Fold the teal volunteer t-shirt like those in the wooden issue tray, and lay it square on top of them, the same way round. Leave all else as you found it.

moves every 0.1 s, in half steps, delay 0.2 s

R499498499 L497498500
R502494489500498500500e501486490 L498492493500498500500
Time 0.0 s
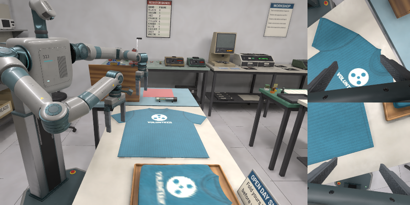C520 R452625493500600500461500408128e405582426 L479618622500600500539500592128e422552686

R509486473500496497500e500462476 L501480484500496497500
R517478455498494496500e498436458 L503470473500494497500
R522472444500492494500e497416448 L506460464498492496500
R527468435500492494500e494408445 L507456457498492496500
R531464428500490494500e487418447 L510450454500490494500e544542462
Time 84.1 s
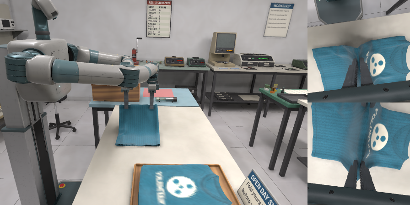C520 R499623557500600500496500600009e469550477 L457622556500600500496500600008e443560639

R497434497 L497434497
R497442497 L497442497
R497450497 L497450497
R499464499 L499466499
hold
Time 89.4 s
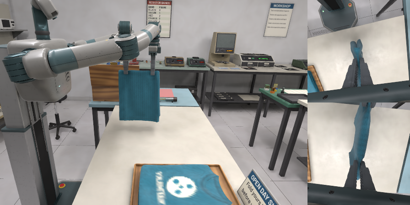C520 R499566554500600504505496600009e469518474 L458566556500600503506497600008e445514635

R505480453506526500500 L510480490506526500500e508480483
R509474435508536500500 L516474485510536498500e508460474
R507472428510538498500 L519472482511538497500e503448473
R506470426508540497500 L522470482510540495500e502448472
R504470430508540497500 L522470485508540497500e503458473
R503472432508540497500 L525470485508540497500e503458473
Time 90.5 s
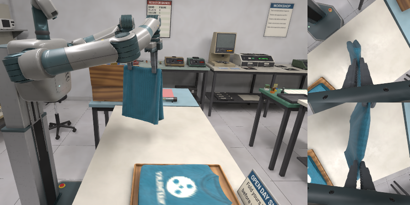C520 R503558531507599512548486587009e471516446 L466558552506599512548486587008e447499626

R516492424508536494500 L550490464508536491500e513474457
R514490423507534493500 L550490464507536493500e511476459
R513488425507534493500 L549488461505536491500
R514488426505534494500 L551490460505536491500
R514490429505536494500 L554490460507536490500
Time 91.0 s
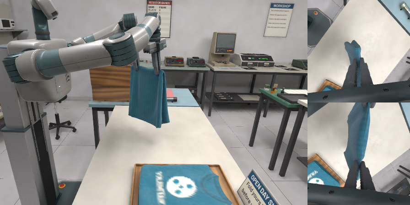C520 R507556516515598516567479571009e469516429 L477556544514598516567479571008e450495616

R513490430507536493500 L554490460507536490500
R512490432505536491500 L555490458507536490500
R512490432504536490500 L556490457504536490500
R517492431504536490500 L563492452504538490500
R526496428503536491500 L572494452504538490500
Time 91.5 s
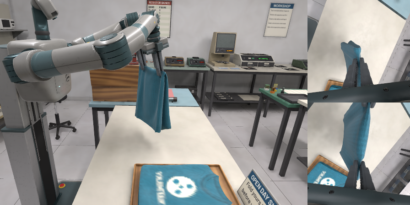C520 R510554501524596515582472551009e466517415 L488554536523596515581472551008e454495608

R530498427503538491500 L579498447505538488500e522514458
R533498427503538491500 L584498444504538487500e521514457
R531498428502538489500 L586498443502538486500e521516457
R531496431502538489500 L584498442501540487500e521520460
R530496432502538489500 L584498442501540487500e524532459
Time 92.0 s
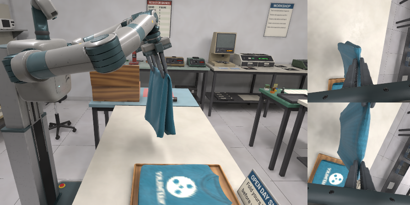C520 R516554486533594510590465527008e462517405 L504553526533594511590466527008e458497600

R527496438501536490500 L581498445501536487500e525538461
R518498457500526492500 L558496461500526492500
R509498478 L530498479
R501498493 L508496494498506496500
hold
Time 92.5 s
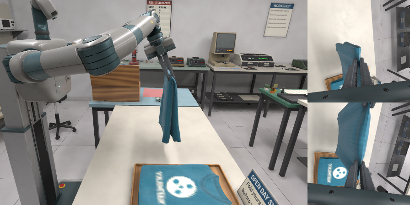C520 R523554472542591502591458502008e458517398 L522553514541591502591459503008e463502591

hold
hold
hold
hold
R499498504 L497498503
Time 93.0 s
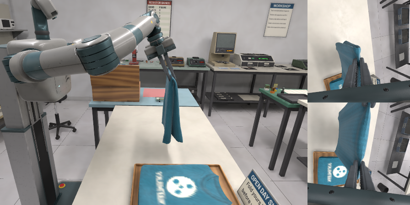C520 R523553472542591501591458501008e458517398 L522553513543590501590457502008e463503591

L496498504
hold
hold
hold
hold
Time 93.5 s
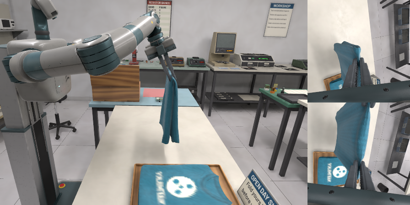C520 R523554472542591501591458501008e458517399 L522553514542591501591458502008e463503592

hold
hold
hold
hold
hold
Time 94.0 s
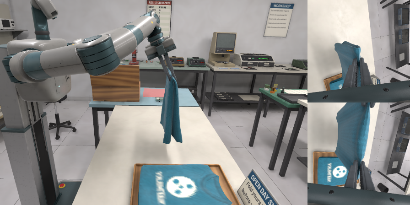C520 R523554472542591501591458501008e458517399 L522553514542591501591458502008e463503592

hold
hold
hold
hold
hold
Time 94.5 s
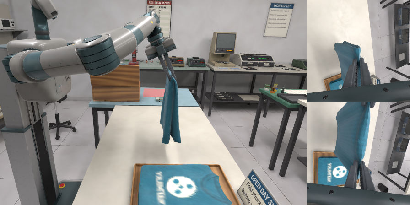C520 R523554472542591501591458501008e458517399 L522553514542591501591458502008e463503592

hold
hold
hold
hold
hold
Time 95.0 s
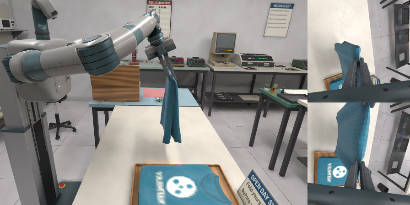C520 R523554472542591501591458501008e458517399 L522553514542591501591458502008e463503592

hold
B500498500
B500492500
B500482500
B500470500
L497498489503502500500 B500460500
B500451500
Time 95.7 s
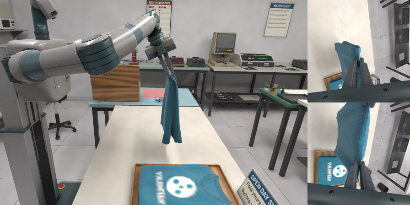C520 R523553470542591500591458502008e459517395 L522553511542591500591458502008e463503588

B500445500
B500440501
B500436500
B500435500
B500436500
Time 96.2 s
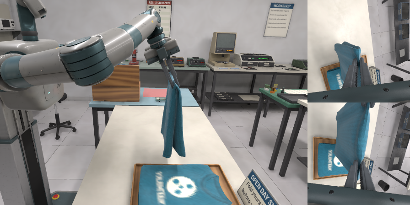C520 R524554438542591501591458501008e459517361 L523553479542591501591458501008e463503554

B500438500
B500442500
B500449500
B500457500
B500467500
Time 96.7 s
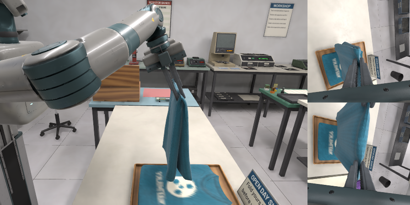C520 R524554406542591501591458501008e460517334 L523554448542591501591458501008e464503526

B500477500
B500488500
hold
hold
hold
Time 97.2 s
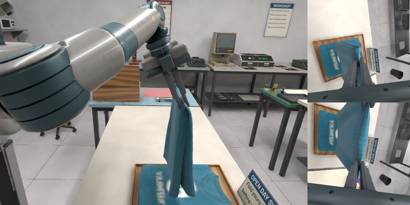C520 R525554390542591501591458501008e460517318 L524553432542591501591458501008e464503511

hold
hold
hold
hold
hold
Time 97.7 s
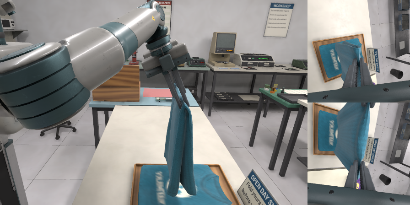C520 R524554391542591501591458502008e460517317 L524554432542591501591458501008e464503510

hold
hold
hold
hold
hold
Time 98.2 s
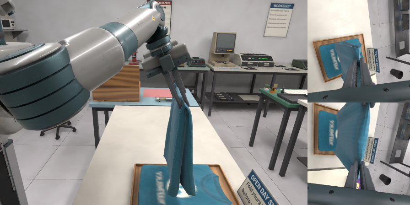C520 R525554391542591501591458502008e460517317 L524553432542591501591458501008e464503510

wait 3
R520498502500500497500 L519498504500500497500
R544498505498498496500 L544500505500498494500
R571502506498498493500 L570502504500498492500
R587504507501498490500 L586506504500500489500
R596506505501500487500 L596506505500500489500
R599508505501500487500 L599508505499500486500
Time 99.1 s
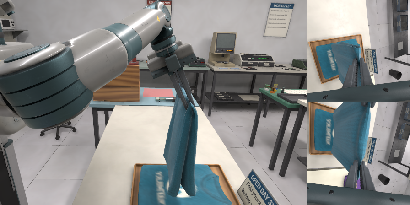C520 R530554391544590501590456502008e461518320 L529554433544590501590456502008e465504509

R599510505499500486500 L601510503499500486500e514524461
R601512503499500486500 L601512503501502484500e513526460
R599514505501500484500 L599514505501502484500e514528456
R596518502501500484500 L596518505501502484500e515536454
R591522502501500484500 L591522505501500484500e514536453
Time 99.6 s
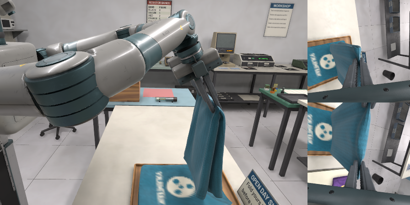C520 R551556392550586501586450503008e466521328 L550556433550587501586450503008e468509502

R584524504501500484500 L584524504501500484500e512536454
R575528504501500487500 L574528503499500486500
R565530503500500489500 L567528502501500487500
R555534505500500492500 L555532502501500490500
R547534502500500492500 L547534502501502490500
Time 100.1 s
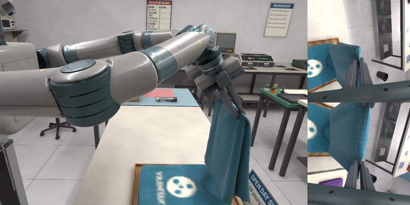C520 R571561392558582502582442502008e469525336 L569562434557582502582443502008e470515493

R535536503500500492500 L534534502500502492500
R524536500500502492500 L526536502500502492500
R514532502e505520513 L513534501
R504528501 L504530501
R499518501500500497500 L499520501
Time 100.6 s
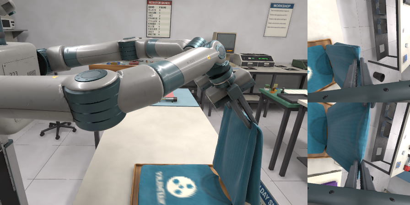C520 R581569393562579501579438502008e471531341 L579569434562579501579438502008e472522488

R496508502
hold
hold
hold
hold
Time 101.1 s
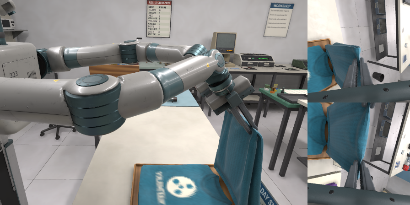C520 R582574393563578501578437502008e471532340 L581574434563578501578437502008e472524488

hold
L494496500
hold
R494496500
hold
